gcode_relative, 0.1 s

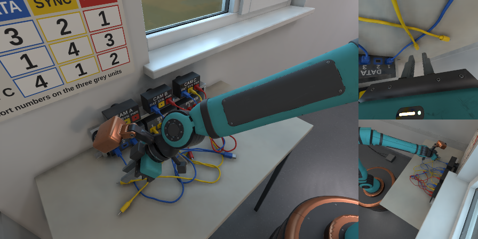R 464 690 47, 21 69 -70, -96 29 0, 21. Camera 131 655 506, 70 -26 -66, -37 -93 -3

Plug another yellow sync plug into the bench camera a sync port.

G91 G1 X0.7 Y1.6 Z-3.8 A-0.6 B0.1 C0.0 S20.7
